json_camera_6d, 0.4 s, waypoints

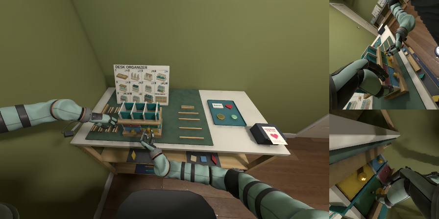R -90 118 607, 6 -85 52, -100 -4 5, 7, tips 12 25 104, 13 53 105, 5 38 53. L -273 87 551, 1 56 83, -96 23 -15, 20, tips 12 -23 105, 18 -56 105, 4 -56 105. Base. Camera 1436, 0 -69 -72
{"right": {"position": [-0.090, 0.118, 0.607], "rotation": [0.021, 0.521, 0.853, -0.998, -0.039, 0.049], "gripper": 0.007, "thumb": [0.012, 0.025, 0.104], "index": [0.013, 0.053, 0.105], "middle": [0.005, 0.038, 0.053]}, "left": {"position": [-0.273, 0.087, 0.551], "rotation": [0.271, 0.798, -0.538, -0.963, 0.228, -0.146], "gripper": 0.020, "thumb": [0.012, -0.023, 0.105], "index": [0.018, -0.056, 0.105], "middle": [0.004, -0.056, 0.105]}, "base": [0.000, 0.000, 0.000]}

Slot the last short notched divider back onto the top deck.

{"right": {"position": [-0.091, 0.114, 0.614], "rotation": [0.020, 0.522, 0.853, -0.997, -0.052, 0.056], "gripper": 0.000, "thumb": [0.013, 0.034, 0.102], "index": [0.014, 0.046, 0.103], "middle": [0.005, 0.038, 0.053]}, "left": {"position": [-0.273, 0.087, 0.551], "rotation": [0.271, 0.799, -0.538, -0.963, 0.228, -0.147], "gripper": 0.020, "thumb": [0.012, -0.024, 0.105], "index": [0.019, -0.055, 0.105], "middle": [0.004, -0.056, 0.105]}, "base": [0.000, 0.000, 0.000]}
